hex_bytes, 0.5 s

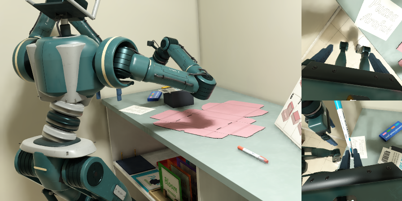R -58 373 1853, -57 71 41, 58 -1 82, 12. L -229 453 1868, 0 100 0, 84 0 -54, 110. Base. Camera 1338, -2 25 97, 100 8 0

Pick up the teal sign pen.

8687FA86A85280E7AEFFF80080080080080080000081281C791
